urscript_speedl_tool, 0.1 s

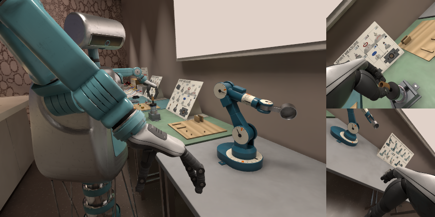R -7 241 341, 0 100 0, 100 0 -2, 96, tips 15 -12 123, 21 106 124, 4 106 125. L -95 243 1418, 0 100 0, -95 0 -32, 15, tips 16 -30 124, 21 -59 125, 4 -60 125. Base. Camera 1264, -2 23 97, 100 7 0

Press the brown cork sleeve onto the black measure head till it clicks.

speedl(in_tool([0.000, 0.000, 0.000, 0.00, 0.00, 0.00]), a=5) # right
rq_move(0) # right
set_thumb([0.000, 0.000, 0.000]) # right
set_index([0.000, 0.000, 0.000]) # right
set_middle([0.000, 0.000, 0.000]) # right
speedl(in_tool([-0.002, -0.001, 0.022, 0.00, 0.00, 0.00]), a=5) # left
rq_move(254) # left
set_thumb([0.000, 0.000, 0.000]) # left
set_index([0.000, 0.000, 0.000]) # left
set_middle([0.000, 0.000, 0.000]) # left
set_base([0.000, 0.000, 0.00])
